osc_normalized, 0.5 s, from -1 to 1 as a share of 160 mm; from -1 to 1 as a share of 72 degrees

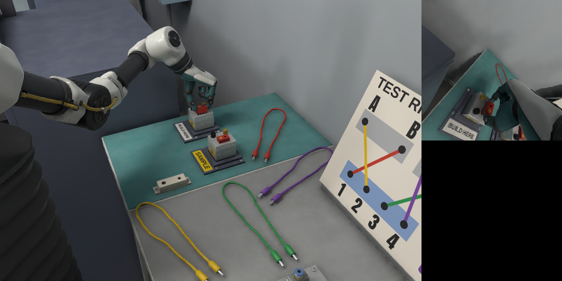R 616 -253 85, -16 -3 -99, 69 -72 -9, 14, tips 15 27 124, 15 67 125, 7 45 63, -10 43 56, -22 41 51. Base. Camera -284 -684 717, 72 33 -61, 39 -92 -3

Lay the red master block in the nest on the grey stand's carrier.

[0.003, 0.001, -0.021, 0.017, -0.078, -0.001, 0.99, 0.000, 0.000, 0.000, 0.000, 0.000, 0.000, 0.000, 0.000, 0.000, 0.000, 0.000, 0.000, 0.000, 0.000, 0.000, 0.000, 0.000, 0.000]
